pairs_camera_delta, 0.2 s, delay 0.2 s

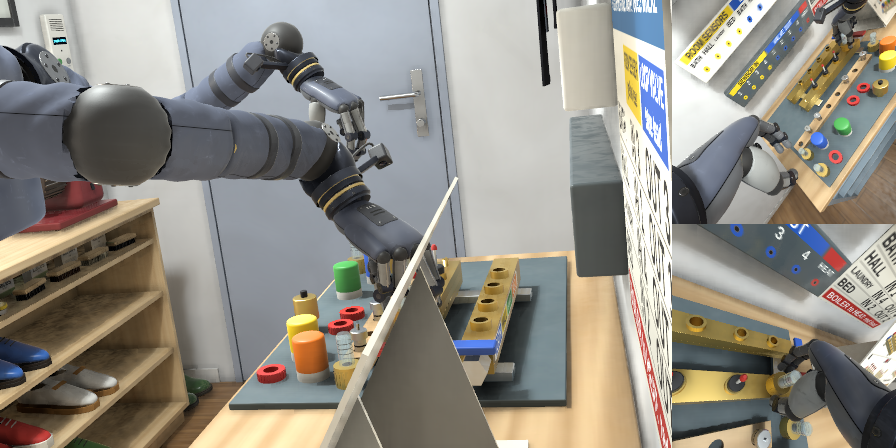R 83 101 994, 14 97 21, 71 4 -70, 38, tips 14 20 124, 23 73 125, 7 73 125, -10 41 59, -22 40 53. L 7 -116 1411, 14 97 21, -79 -2 62, 31, tips 15 -23 124, 24 -70 125, 7 -70 125, -10 -40 66, -21 -39 60. Base. Camera 399, -14 -97 -21

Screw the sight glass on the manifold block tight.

R: position x=+0 y=+0 z=+0 rotation rx=-6.5 ry=-46.4 rz=-9.5 grip=+1 thumb thumb_x=+1 thumb_y=+0 thumb_z=+0 index index_x=+0 index_y=+0 index_z=+0 middle middle_x=+0 middle_y=+1 middle_z=+1 ring ring_x=+0 ring_y=-1 ring_z=+7 little little_x=+1 little_y=-1 little_z=+4 | L: position x=+0 y=+0 z=+0 rotation rx=+0.1 ry=+0.0 rz=+0.0 grip=-1 thumb thumb_x=+0 thumb_y=+0 thumb_z=+0 ring ring_x=+0 ring_y=+0 ring_z=+0 little little_x=+0 little_y=+0 little_z=+0 | base forward=+0 left=+0 turn_left=+0.0
